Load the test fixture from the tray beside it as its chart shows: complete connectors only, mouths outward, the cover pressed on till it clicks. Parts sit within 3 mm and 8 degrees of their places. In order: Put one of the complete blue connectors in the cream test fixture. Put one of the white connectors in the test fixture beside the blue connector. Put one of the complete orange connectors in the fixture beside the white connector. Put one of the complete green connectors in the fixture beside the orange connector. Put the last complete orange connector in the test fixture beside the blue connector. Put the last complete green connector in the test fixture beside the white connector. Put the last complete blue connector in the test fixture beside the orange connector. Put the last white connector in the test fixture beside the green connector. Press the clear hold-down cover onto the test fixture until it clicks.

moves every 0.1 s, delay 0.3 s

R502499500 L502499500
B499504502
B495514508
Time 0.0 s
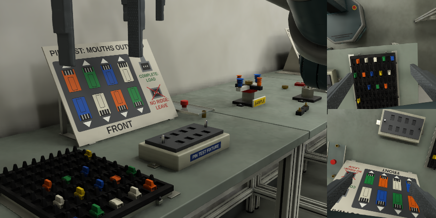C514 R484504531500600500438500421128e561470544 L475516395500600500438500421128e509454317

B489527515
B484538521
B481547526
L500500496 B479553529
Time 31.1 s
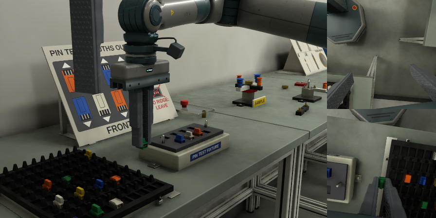C514 R488565447500600500434500425014e543492512 L472516322500600500453500412128e519454251

R550498557
R550503557
R547509554
R542514548e558515522
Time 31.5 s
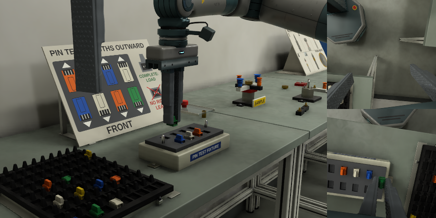C514 R505560467499600500434499425014e565490528 L472516322500600500453500412128e519454251

R530517534e541513514
R518518520e524510508
R508513508
hold
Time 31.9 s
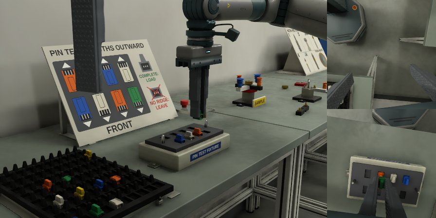C514 R521562486500600500434499425014e588495539 L472515322500600500453500412128e519454251

hold
hold
hold
R501504500500500501500
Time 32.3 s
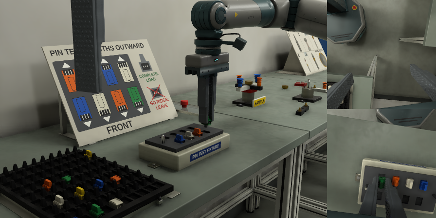C514 R526567491500600500434500425014e595497541 L472516322500600500453500412128e519454251

R501510500
R501514501
R501514500
R501511500
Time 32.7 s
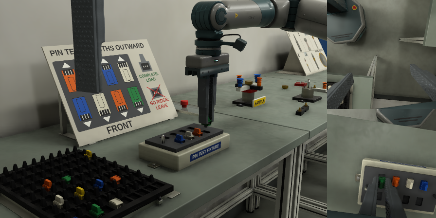C514 R526568491500600500434500425014e595498541 L472516322500600500453500412128e519454251

R501507500
R501504500
hold
hold
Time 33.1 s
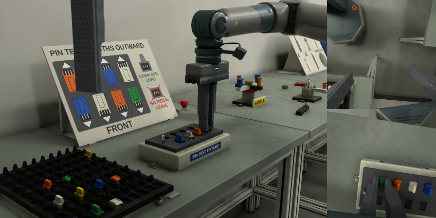C514 R526573492500600500434500425014e595500541 L472516322500600500453500412128e519454251

hold
R501499500500500500514
R501499500500500500509
hold
hold
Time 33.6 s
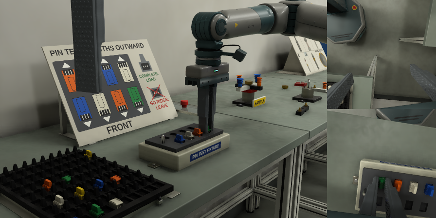C514 R526574492500600500434500425014e595501541 L472516322500600500453500412128e519454251

hold
hold
R501499499500500500505
hold
R501498500
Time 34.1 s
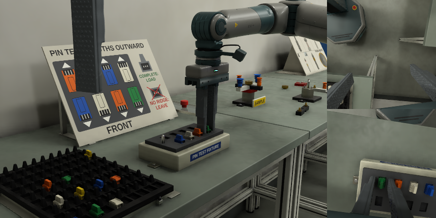C514 R526574492500600500434500425023e595501541 L472516322500600500453500412128e519454251

R501491500
R499482499
R489474489
R475472478
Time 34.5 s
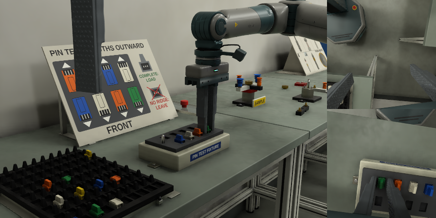C514 R526574492500600500434500425023e594501541 L472516322500600500453500412128e519454251

R459476465e446481481
R447483456e433483473
R441489450e427487466
R440492449e429491462
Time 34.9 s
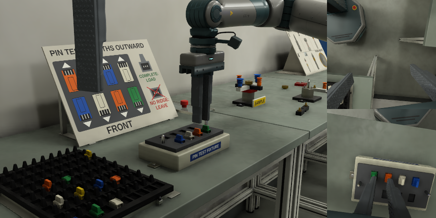C514 R520565487500600500434500425023e589497540 L472515322500600500453500412128e519454251

R440495449e432495458
R440497449e436496454
R440499449e439499450
R440501449e443502447
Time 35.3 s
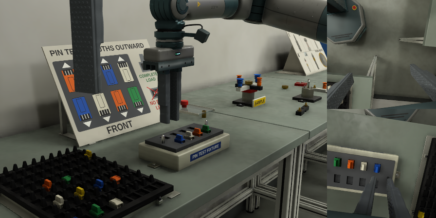C514 R499561470501600500434501425023e564492528 L472516322500600500453500412128e519454251

R439503449e447504444
R439506450
R440508450
R441512451500501502500
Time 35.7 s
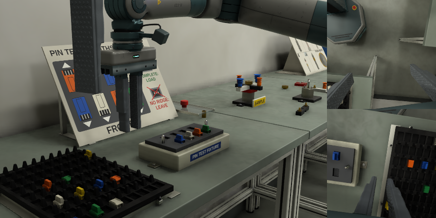C514 R476561451501600500434501425023e542490510 L472516322500600500453500412128e519454251

R444516454
R450522459
R464524472
R480523484
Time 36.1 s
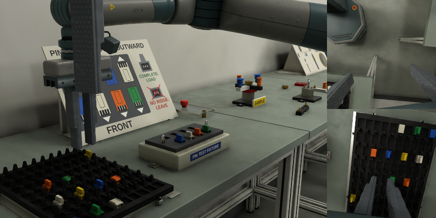C514 R454564433501600500433501426023e524494487 L472516322500600500453500412128e519454251

R492515495
R498507500
hold
hold
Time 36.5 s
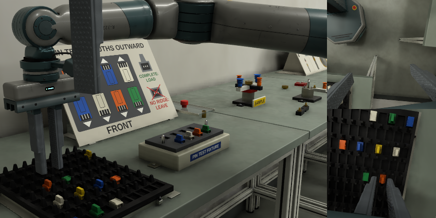C514 R442573422501600500433500426023e515501468 L472516322500600500453500412128e519454251

hold
R501505500
R501511501499500499500
R501516501
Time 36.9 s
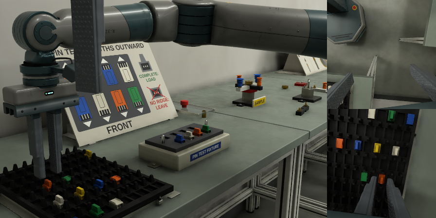C514 R442574422499600500433500426023e514502468 L472516322500600500453500412128e519454251

R501515501
R501512500
R501507500
R501503500
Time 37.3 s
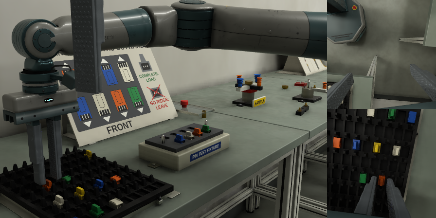C514 R441578423501600499433500426023e514504468 L472516322500600500453500412128e519454251

hold
hold
R502499500500500501485
hold
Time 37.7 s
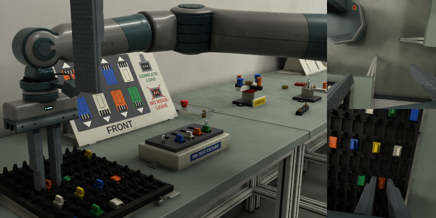C514 R441581422501600499433500426023e514506468 L472516322500600500453500412128e519454251

R502499501
hold
R501499501500500500494
hold
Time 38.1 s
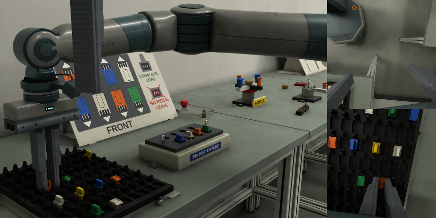C514 R441581422500600499433499426014e514506468 L472516322500600500453500412128e519454251

hold
hold
hold
R502491500
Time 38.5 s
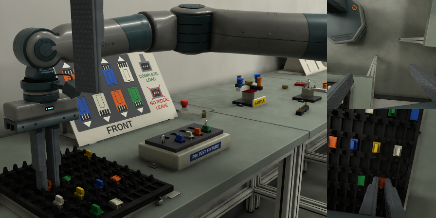C514 R441581423500600499433499426014e514506468 L472516322500600500453500412128e519454251

R503481501
R507468506500503500500
R514460513500509500500
R523462523500526500500
R531468530500543500500
R535477535500555499500e523477542
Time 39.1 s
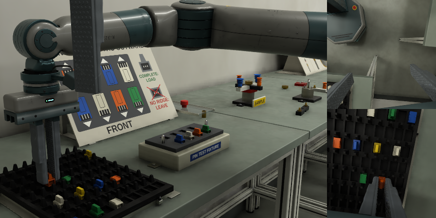C514 R442576423500600500432499426014e515503469 L472516322500600500453500412128e519454251

R537483535499561499500e525477541
R537487535499563499500
R537490535500563499500
R537492536500563499500
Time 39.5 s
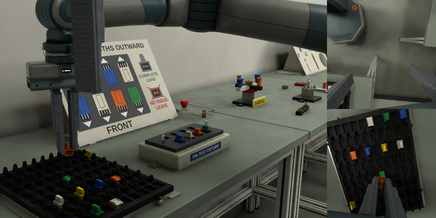C514 R451564433499600500407499463014e521494482 L472515322500600500453500412128e519454251

R537494536500563499500
R537496536500564500500
R537497536500564500500e533483531
R538498536500564500500
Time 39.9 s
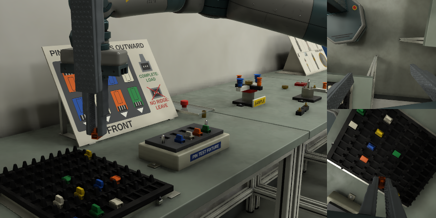C514 R466560447500600500412499548014e535485500 L472516322500600500453500412128e519454251

R538499536499563500500
R537501536499563500500
R537504536499562500500e536490525
R538508537500558499500
